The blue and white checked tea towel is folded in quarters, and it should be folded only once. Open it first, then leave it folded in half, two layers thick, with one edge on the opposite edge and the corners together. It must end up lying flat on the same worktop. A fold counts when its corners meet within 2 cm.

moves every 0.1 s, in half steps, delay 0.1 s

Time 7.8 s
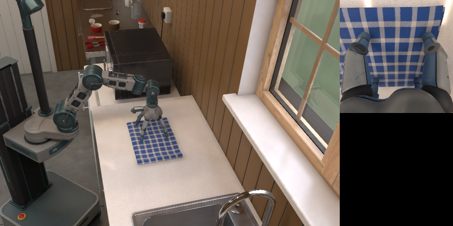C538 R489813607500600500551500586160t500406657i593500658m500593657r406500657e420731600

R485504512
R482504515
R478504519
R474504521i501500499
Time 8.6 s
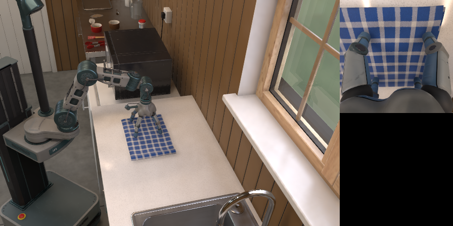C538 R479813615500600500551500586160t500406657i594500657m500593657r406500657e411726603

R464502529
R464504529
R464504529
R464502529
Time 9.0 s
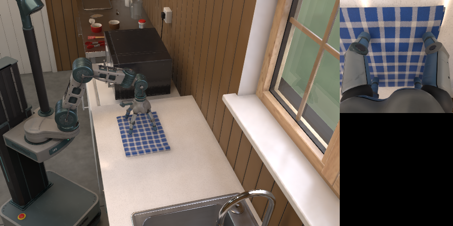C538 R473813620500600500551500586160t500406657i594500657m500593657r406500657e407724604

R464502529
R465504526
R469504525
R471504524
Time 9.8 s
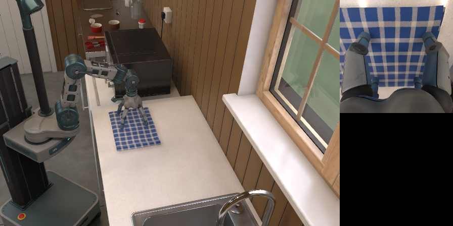C538 R461813630500600500551500586160t500406657i594500657m500593657r406500657e398721607

R488504509m500501500
R491502505
R495502504i501500500
hold
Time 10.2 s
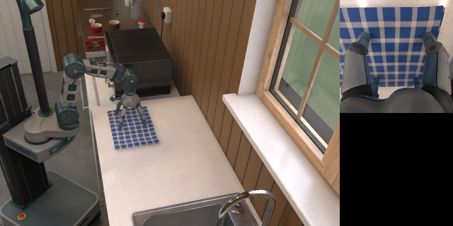C538 R459813631500600500551500586160t500406657i594500657m500594658r406500657e397721607

hold
R498498501
R498494501m500499500
R499484503500504500500
R501474502500506500500i499500500
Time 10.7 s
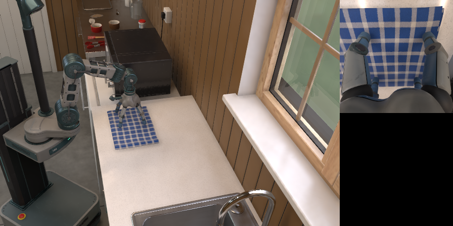C538 R459812632500600500551500586160t500406657i594500657m500594658r406500657e396721607

R499470503500510500500
R498468505500516500500
R498468507500520500500
R499472509500522500500
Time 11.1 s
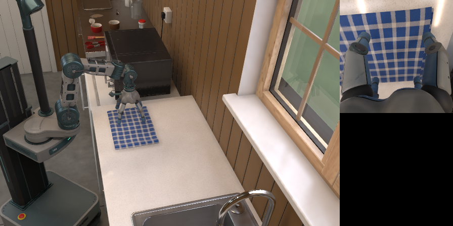C538 R458805633500600501559499581160t500406657i593500657m500593658r406500657e394720608

R497480510500526500500
R497488510498528501500
R498494511500530500500
R499498513500532500500
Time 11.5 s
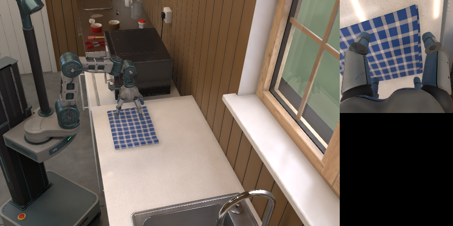C538 R458802634500600500571500570160t500406657i593500657m500593658r406500657e393720609

R496500512500534500500
R496500512500534500500
R496500512500536500500
R497500514500538500500
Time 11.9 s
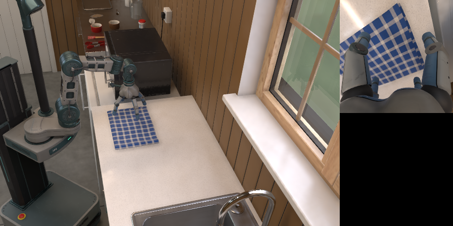C538 R457801637500600500586500550160t500406657i593500657m500593658r406500657e392720611

R497500514500538500500
R497500514500538500500
R497500514500538500500
R497500514500538500500
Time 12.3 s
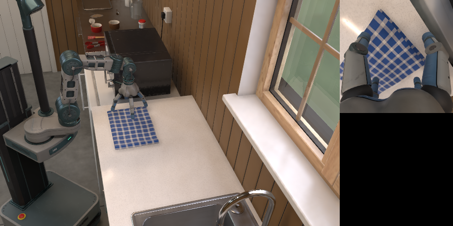C538 R457801640500600500598500520160t500406657i593500657m500593658r406500657e392720614

R497500514500538500500
R496500512500536500500
R496500512500534500500
R496500512500534500500
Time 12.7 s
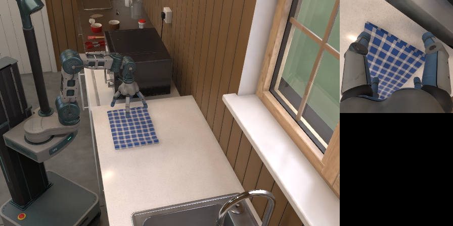C538 R456801643500600500600500493160t500406657i593500657m500593658r406500657e392720617

R496498512502532499500
R496498512502530499500
R497500510500528500500
R499502509500526500500
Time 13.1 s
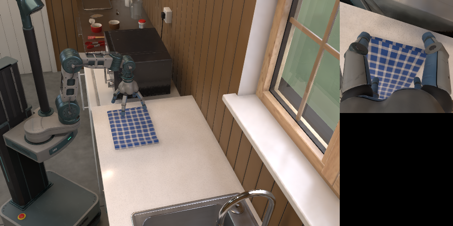C538 R455801646500600500595500470160t500406657i593500657m500593658r406500657e391720619

R498500507500524500500
R496498506500522500500
R498500507500518500500
R500500506500514500500
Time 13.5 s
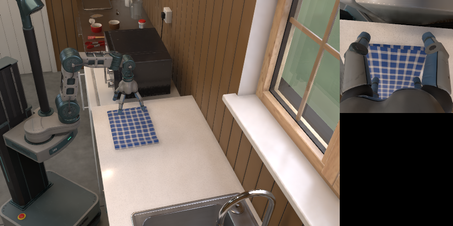C538 R455801648500600500589500453160t500406657i593500657m500593658r406500657e391720620

R499500503500508500500
hold
hold
hold
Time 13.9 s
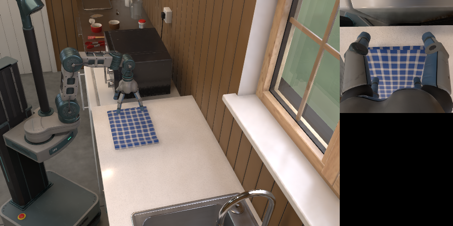C538 R455801648500600500586500449160t500406657i593500657m500593658r406500657e390720620

Ri501500500
Ri506500498r495500498
Ri514500493r486500493
Ri520500489r480500489
Ri525500483r477500485
Ri519500486
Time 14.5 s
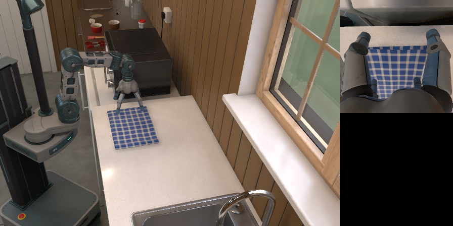C538 R455801648500600500586500449160t500406657i605500652m500593658r395500652e390720620

Rr488500490
hold
hold
R500500500500504500500t500502500m500499500
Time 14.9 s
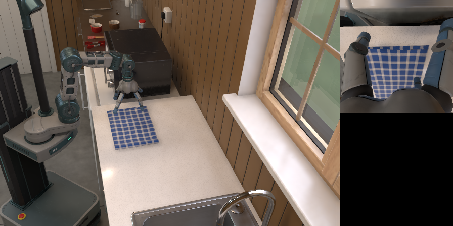C538 R455801648500600500586500449160t500406657i623500639m500593658r378500639e390720620

R500502500500508500500t500505502i499500501m500493503r501500501
R500504500500514500500t500504500i500500499m500496500r499500500
R502506499500520500500t500510499m500491499
R502508499500528500500t500509499i501500499m500492498
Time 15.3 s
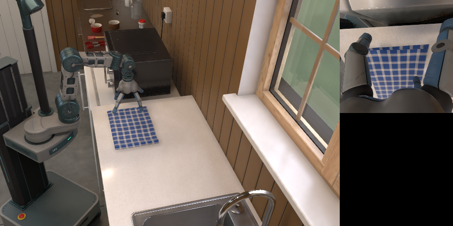C538 R455802648500600500583500444159t500411659i623500639m500589659r377500638e391720621

R499508498500532500500t500510499m500491499
R499510498500536500500t500512500m500489500
R499510498500538500500t500512500m500488500
R499512498500540500500t500512500m500489500
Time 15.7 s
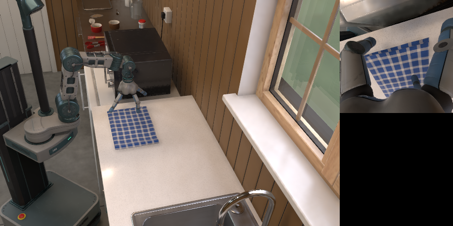C538 R455804648500600500565500424131t500426657i624500638m500576658r375500638e391720622

R499510498500540500500t500512500m500489500
R500510500500538500500t500512500m500489500
R500510500500534500500t500512500m500489500
R502508499500530500500t500512500m500489500
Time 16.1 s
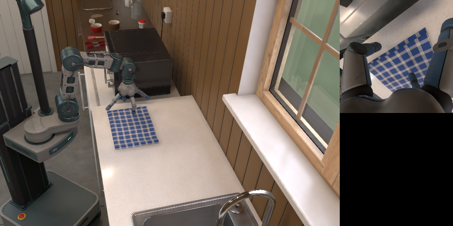C538 R455806648500600500541500409103t500441658i624500638m500563658r375500638e391720623

R500506500499524498500t500512500m500489500
R500504500499516498500t500512500m500488500
R499502498500510500500t500512500m500488500
Rt500512500m500487500
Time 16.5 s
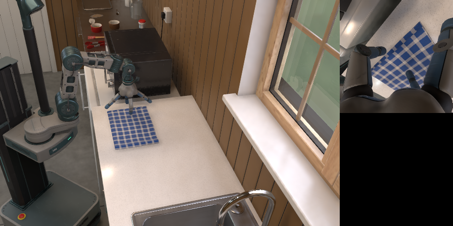C538 R455808648500600500526500404075t500456658i624500638m500550658r375500638e391720624

Rt500512500m500487500
Rt500505500m500487500
Rt500503499m500491499
Rt500508497i497500503m500488496r502500502
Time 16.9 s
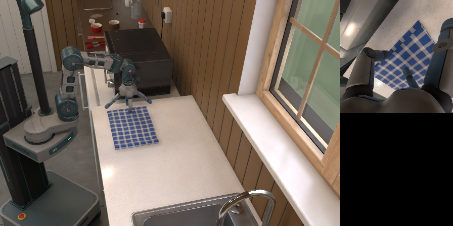C538 R455808648500600500525500403048t500468658i624500638m500535658r375500638e391720624

Rt500503500i500500501m500496500r501500500
Rt500505499i498500502m500491497r502500501
Rt500497502i500500499m500503502r501500500
Ri501500499m500503501r499500499
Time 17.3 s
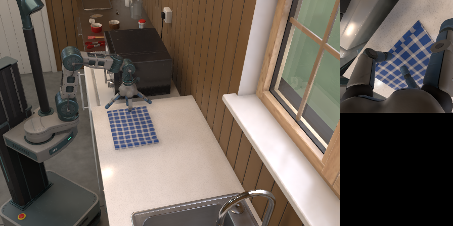C538 R455808648500600500525500403036t500472657i623500639m500528656r377500639e391720624

R499502503497500499500t500496501r499500500
R498506505495500498500t500497500m500503501
R495508508490500497500t500499500r499500500
R495508508490500497500t500497500m500503500
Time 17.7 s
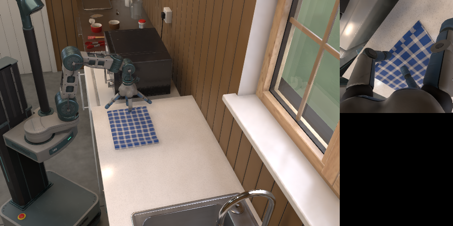C538 R455808648501600498525498403042t500469658i624500638m500530657r376500638e391720625

R495508510490500497500t500499500m500501500
R497506508490500497500t500497500m500503500
R498504507493500498500
R498504505
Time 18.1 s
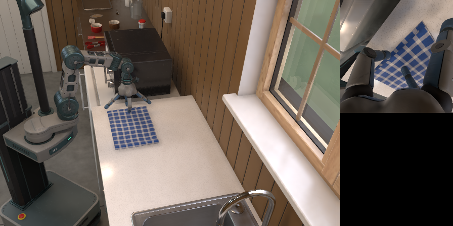C538 R454810650502600491525491404046t500467658i624500638m500532657r376500638e391721628

hold
hold
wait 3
R500502500
R500504500
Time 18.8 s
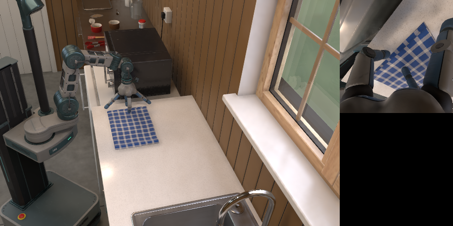C538 R454810650502599490525490404050t500465658i624500638m500534658r376500638e391721629

R500504500
R499504498
R499504498
hold
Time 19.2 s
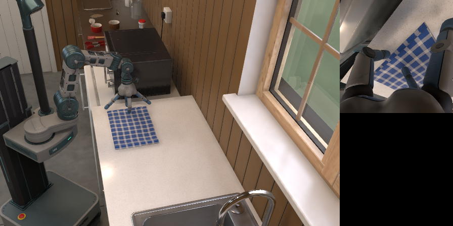C538 R454811650502599490525490404050t500465658i624500638m500534658r376500638e391721630

R500502500
R500504500
R500504500
R500504500
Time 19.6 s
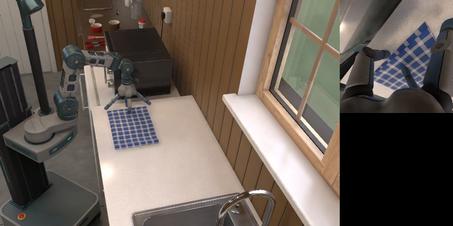C538 R454812650502599490525490404050t500465658i624500638m500534658r376500638e391721630

R500504500
R500500500
hold
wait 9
R503496497503500501500
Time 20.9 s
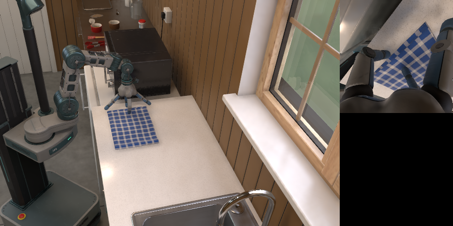C538 R454812650502599490525490404050t500466657i624500638m500534658r376500638e391721630

R504494494507500502500
R502496493507500502500
R500500496507500502500
R501502497507500502500
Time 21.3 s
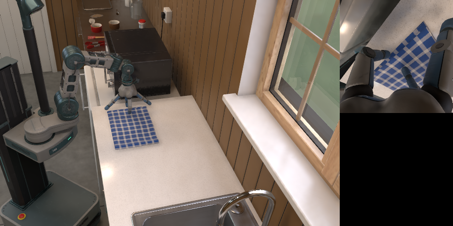C538 R455812650501600494525494403050t500466658i624500638m500534658r376500638e391721627

R502502493510500503500
R502502493510500503500
R500502496
R500502500503500501500
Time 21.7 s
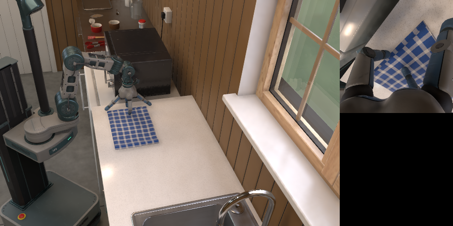C538 R455812649500600500525500403050t500466658i624500638m500534658r376500638e392721625

R500500500
hold
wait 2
R499500498t500502499m500496499
R500500496t500506498i498500502m500491497r502500502
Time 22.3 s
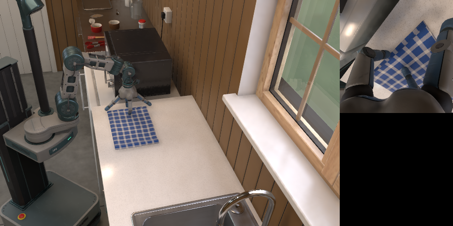C538 R455812649500600500525500403049t500466657i624500638m500534657r376500638e392721625

R500500496t500503499i499500500m500496499r501500500
R502500495t500507498i497500502m500489496r503500502
R502500495t500500501i501500499m500502501r499500499
R502500495t500504499i499500501m500493498r502500502
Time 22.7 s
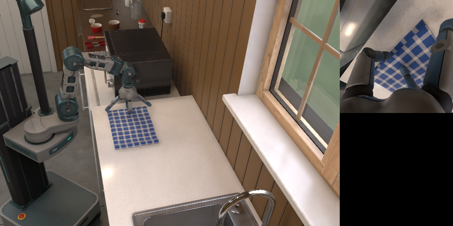C538 R455812648500600500525500403034t500472656i622500640m500525655r378500639e392721624

R500500494t500500502i502500498m500501503r498500499
R500500494t500502501
Rt500502501m500500502
R501500497t500501500m500499500
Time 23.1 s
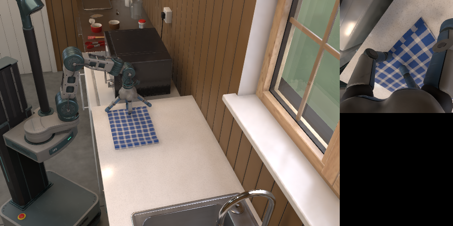C538 R455812647500600500525500403033t500473657i624500638m500526657r376500638e392721624

R501500497t500507497i497500503m500489495r502500502
Rt500512495i494500505m500481491r506500505
Ri493500506m500482492r507500506
Ri493500505m500490496r507500506
